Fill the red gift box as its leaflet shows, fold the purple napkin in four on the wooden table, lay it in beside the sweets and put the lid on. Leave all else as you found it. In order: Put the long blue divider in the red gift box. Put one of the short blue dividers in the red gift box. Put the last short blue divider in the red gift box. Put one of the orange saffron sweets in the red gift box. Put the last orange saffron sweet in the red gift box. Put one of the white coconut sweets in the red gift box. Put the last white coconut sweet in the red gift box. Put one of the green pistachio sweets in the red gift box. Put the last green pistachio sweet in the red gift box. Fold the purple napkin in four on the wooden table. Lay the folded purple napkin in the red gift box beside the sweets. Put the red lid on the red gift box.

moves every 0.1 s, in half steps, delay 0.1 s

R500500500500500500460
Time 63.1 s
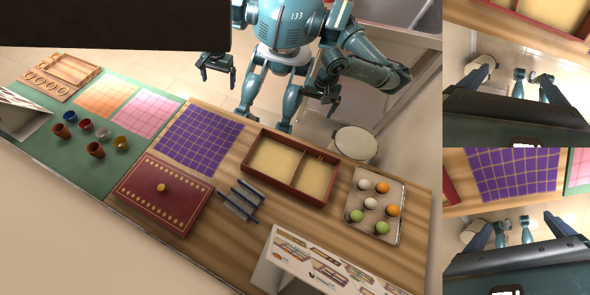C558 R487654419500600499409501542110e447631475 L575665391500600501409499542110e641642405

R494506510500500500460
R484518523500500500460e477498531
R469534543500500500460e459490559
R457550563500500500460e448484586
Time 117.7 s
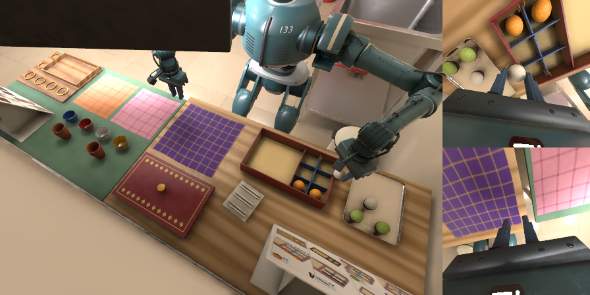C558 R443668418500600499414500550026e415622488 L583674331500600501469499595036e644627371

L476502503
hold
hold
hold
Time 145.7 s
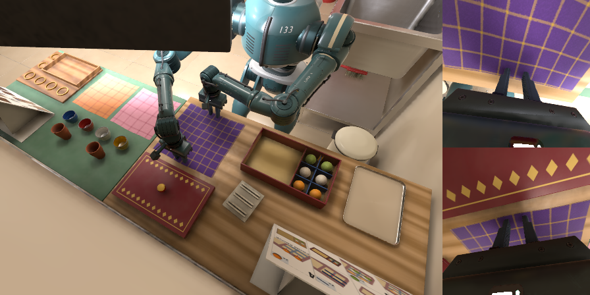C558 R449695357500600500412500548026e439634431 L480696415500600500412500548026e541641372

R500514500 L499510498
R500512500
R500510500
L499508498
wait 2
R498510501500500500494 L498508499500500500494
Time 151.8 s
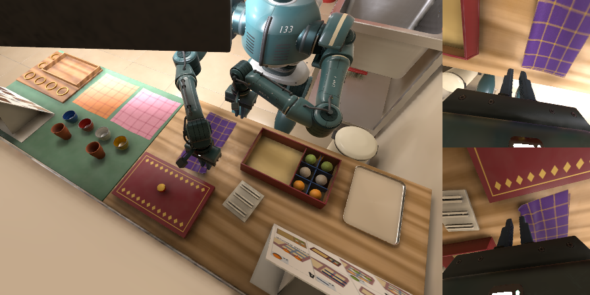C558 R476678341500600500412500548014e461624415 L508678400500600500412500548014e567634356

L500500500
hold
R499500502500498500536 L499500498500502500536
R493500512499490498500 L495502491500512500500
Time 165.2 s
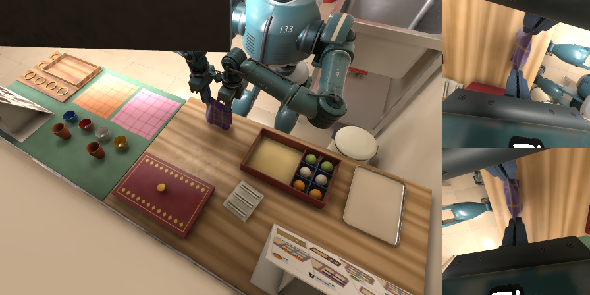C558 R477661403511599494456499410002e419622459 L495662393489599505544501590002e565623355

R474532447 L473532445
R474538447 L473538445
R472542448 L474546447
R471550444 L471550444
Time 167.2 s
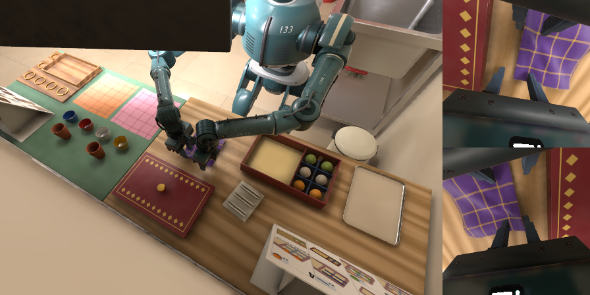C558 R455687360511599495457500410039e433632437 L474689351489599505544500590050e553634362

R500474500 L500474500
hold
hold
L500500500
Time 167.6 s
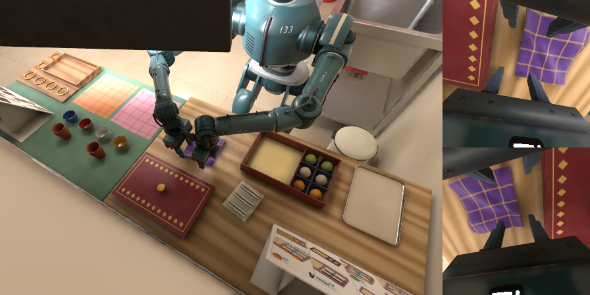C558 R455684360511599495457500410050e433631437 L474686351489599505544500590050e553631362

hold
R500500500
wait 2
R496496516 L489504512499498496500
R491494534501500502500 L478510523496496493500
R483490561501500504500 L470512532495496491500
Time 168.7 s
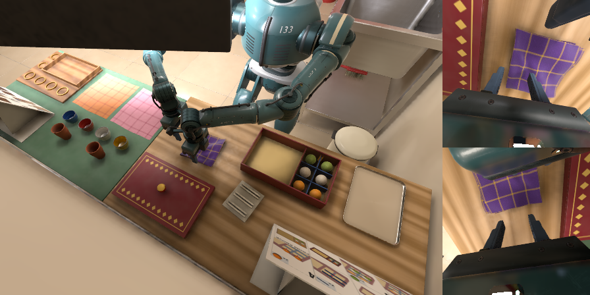C558 R449679385507600496457499410050e420628458 L465690359499600501542499591050e539631372

R470476622504500505500e469486612
R470478624506500505500e477482613 L500500500
R471478621506500505500
R472478610506500505500
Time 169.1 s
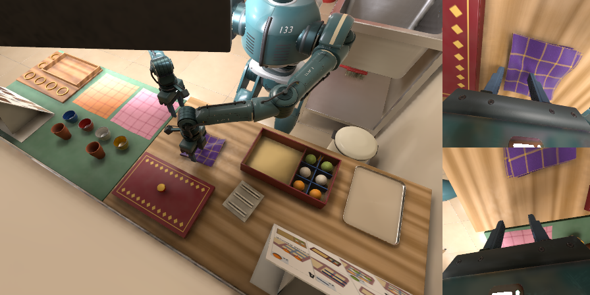C558 R442674410503600498456499410050e415625482 L465690360500600500541500591050e538631373

R477480597
R484488572503500503500
R487492548
R492496523
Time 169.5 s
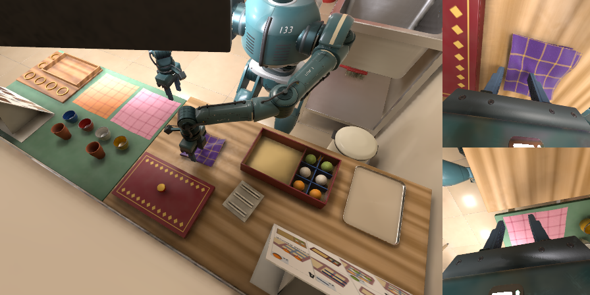C558 R438671426500600499456499410050e416623498 L465690360500600500541500591050e538631372

R498498507
hold
hold
L500502500
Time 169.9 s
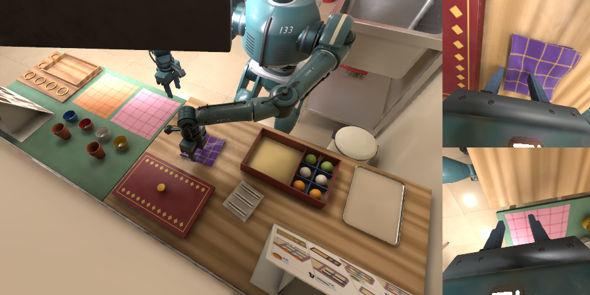C558 R438671427500600500456500410050e416623499 L465690360500600500541500591050e538631372

L500514500
L499528498
L500536500
L500534500
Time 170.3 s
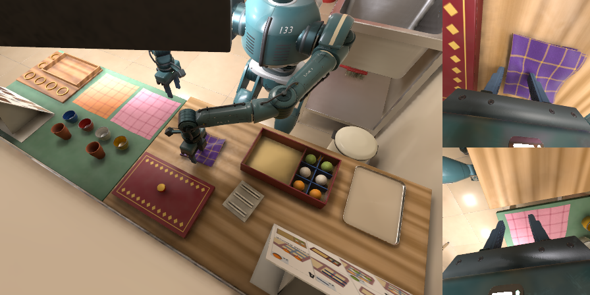C558 R438671427500600500456500410050e416623499 L465695360500600500541500591050e538634373

L500522500
L500512500
hold
L500508500
hold
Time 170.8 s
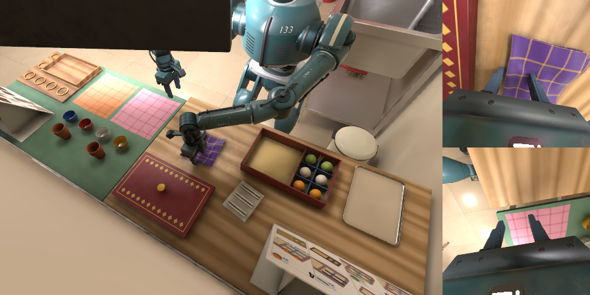C558 R438671427500600500456500410050e416623499 L465696360500600501541499591050e538635374

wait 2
L500508500498500501491
L501508502498500501483
L501508504
L502508501498500501490
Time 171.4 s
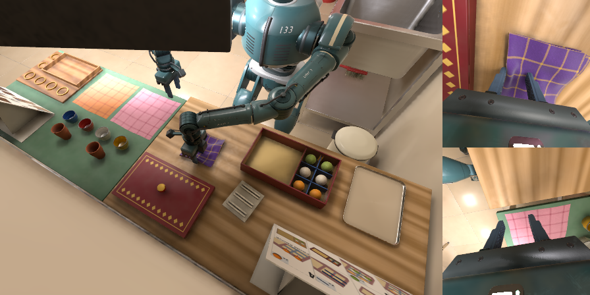C558 R438671427500600500456500410050e416623499 L465696361500600500541500591034e538635373

L502508499500500500490
L502508499500500500490
L502508501498500501490
L502508501498500501490
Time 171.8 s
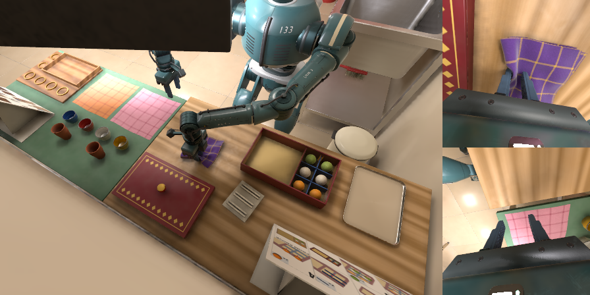C558 R438671427500600500456500410050e416623499 L465696361500600500542500591015e539635373

L502510501500500500493
L502510501499498498494
L503510503
L503510503500500500500
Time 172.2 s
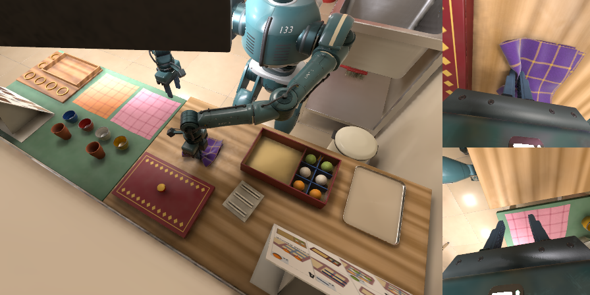C558 R438671427500600500456500410050e416623499 L465696362500600500541500591006e539635373

hold
R500500500 L502508501
hold
L501506502
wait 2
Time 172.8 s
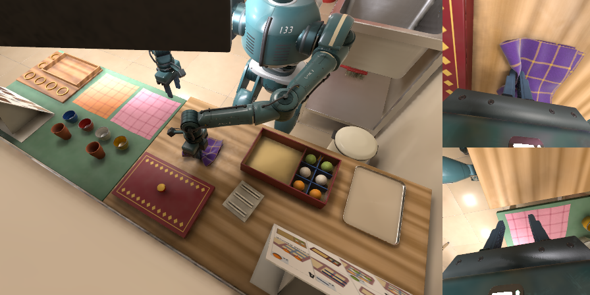C558 R438671427500600500456500410050e416623499 L465696362499600500541500591006e539635372

L507490510
L511472522
L515446531500500500490
L518428540
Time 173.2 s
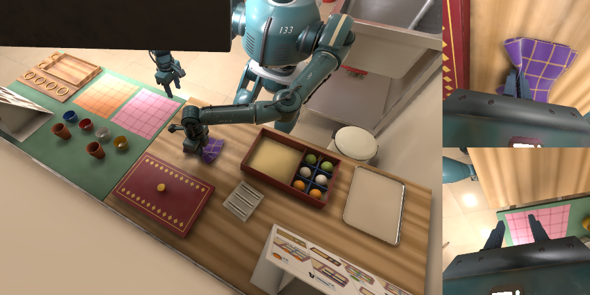C558 R438671427500600500456500410050e416623499 L467690366499600500541500591003e542633369

L519420544e513458481
L521422548
L524424551496500501500
L528428558490500503500
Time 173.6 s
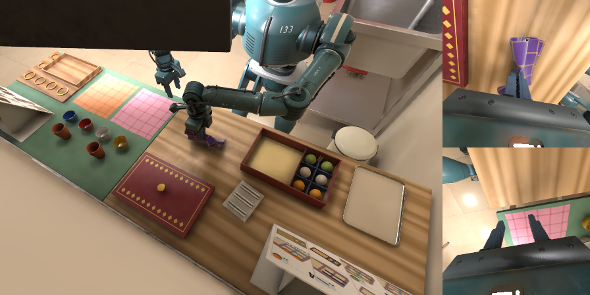C558 R438671427500600500456500410050e416623499 L472673376499600498541502591003e546625366

L532434564485500506500
L537442568483500507500
L557462566487502506500e525466484
L580480564e537460478
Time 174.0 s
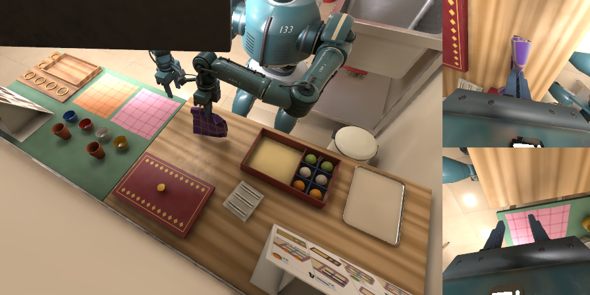C558 R438671427500600500456500410050e416623499 L480661390494599487541514590003e550618363

L594494562500504500500
L599502560e542480479
L601502560501504498500e537470485
L603502553501504498500e539476484
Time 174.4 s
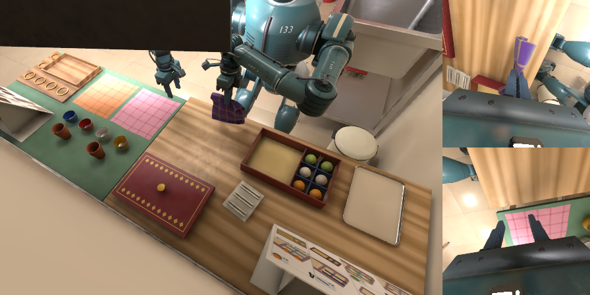C558 R438671427500600500456500410050e416623499 L501660403493599487544515589003e559612359

L605502523505504496500
L605502487509504495500
L602502457512504492500
L599500441512504492500
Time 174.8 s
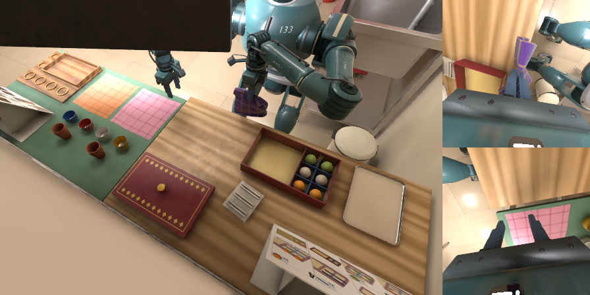C558 R438671427500600500456500410050e416623499 L523660403495600492547509588003e577613352

L597496433512504492500
L597492433510504493500
L593484435510502493500
L585474441508502493500
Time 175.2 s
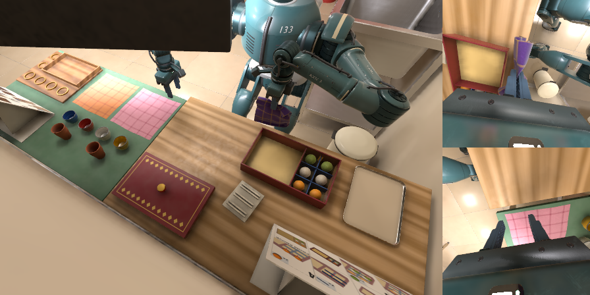C558 R438671427500600500456500410050e416623499 L544658389499600500549500587003e608617353

L565476453507502494500
L545482468503502497500
L522490483501502498500
L507496494
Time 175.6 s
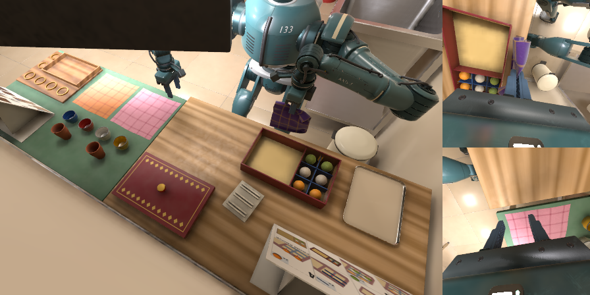C558 R438671427500600500456500410050e416623499 L554654382501600503550497587003e622618357

hold
hold
hold
hold
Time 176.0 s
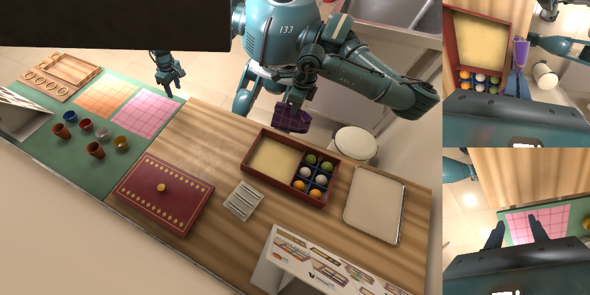C558 R438671427500600500456500410050e416623499 L554654382502600503550497586003e622617357

L500500500
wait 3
L500504500
L499518496498500501500
L496532493497500503500
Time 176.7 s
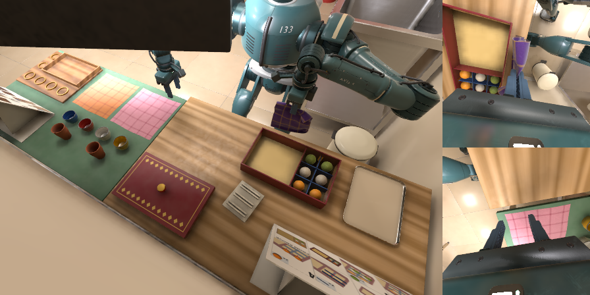C558 R438671427500600500456500410050e416623499 L554655382502600503550497586003e622618357

L487538479497500503500e502512501
L479534465497500503500
L473524452
L469516447498500501500
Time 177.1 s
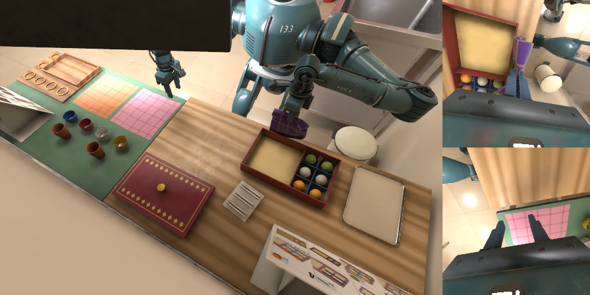C558 R438671427500600500456500410050e416623499 L551662376500600501550499587003e622621357

L469516445
L469520445
L470528448
L472534454
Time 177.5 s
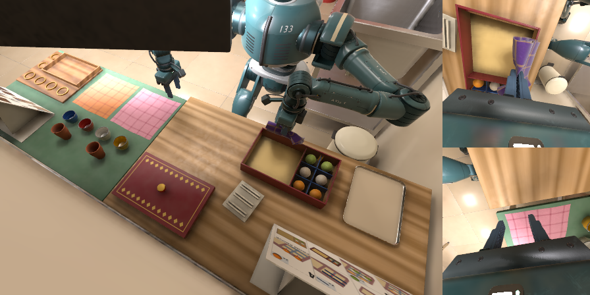C558 R438671427500600500456500410050e416623499 L544666364500600500550500587003e617624355

L475542457
L477546459
L478546461
L479546465
